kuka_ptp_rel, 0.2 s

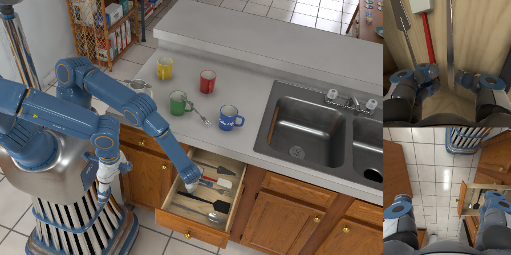R joints 12 12 20 114 -28 61 -68, 400 -200 1106, 0 0 -100, 0 100 0, 115, tips 0 -72 116, 15 70 117, -15 70 117. L joints -18 90 -27 58 -28 50 126, 569 158 740, 0 50 -87, 0 -87 -50, 21, tips 0 23 108, 15 -21 109, -15 -21 109. Torso joints 217. Camera 771 -715 1975, -19 68 -71, 94 34 7

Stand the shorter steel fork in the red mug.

L: PTP_REL {A1 -0.63, A2 -0.97, A3 0.04, A4 0.83, A5 0.14, A6 0.33, A7 -0.09}
L: GRIP(21.9)
